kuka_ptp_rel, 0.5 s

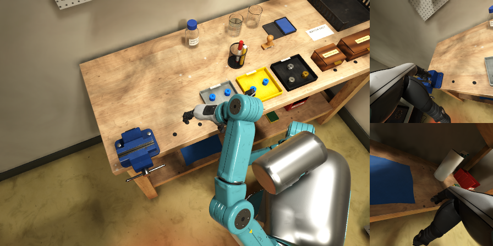R joints 12 18 -32 94 -23 -90 130, 392 -279 357, 13 4 -99, 0 -100 -4, 95, tips 15 -8 124, 21 101 126, 4 104 125. L joints 164 -5 -73 56 -88 110 -116, 509 -49 1147, 0 0 -100, -100 0 0, 96, tips 15 12 123, 21 -106 124, 4 -106 125. Torso joints 51. Camera 406 324 1919, 19 -41 -89, -93 -37 -3

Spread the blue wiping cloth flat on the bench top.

R: PTP_REL {A1 6.99, A2 -1.24, A3 2.14, A4 -11.05, A5 3.15, A6 3.07, A7 -3.65}
R: GRIP(49.6)
R: SET_thumb({thumb_x 0.1, thumb_y 16.8, thumb_z -0.2})
R: SET_index({index_x -0.2, index_y -18.7, index_z -0.1})
R: SET_middle({middle_x 0.1, middle_y -20.0, middle_z 0.0})
